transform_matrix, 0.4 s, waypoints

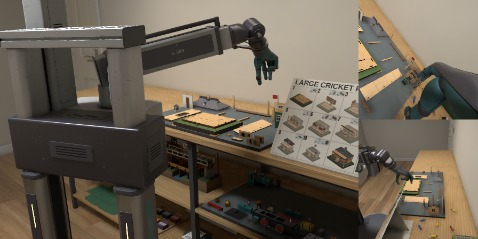R 484 -391 251, 0 -7 -100, 99 -12 1, 76, tips 15 2 122, 24 94 122, 6 93 123, -8 31 78, -18 32 71. Base. Camera -1090 -762 550, 87 41 -27, 42 -91 -5
matrix: 0.122 0.993 0.001 0.484 0.990 -0.122 -0.070 -0.391 -0.070 0.010 -0.998 0.251; gripper: 0.076; thumb: 0.015 0.002 0.122; index: 0.024 0.094 0.122; middle: 0.006 0.093 0.123; ring: -0.008 0.031 0.078; little: -0.018 0.032 0.071
base: 0.000 0.000 0.000

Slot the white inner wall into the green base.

matrix: 0.168 0.986 0.003 0.545 0.984 -0.167 -0.058 -0.312 -0.056 0.013 -0.998 0.243; gripper: 0.066; thumb: 0.015 0.007 0.122; index: 0.024 0.087 0.123; middle: 0.006 0.087 0.123; ring: -0.009 0.031 0.077
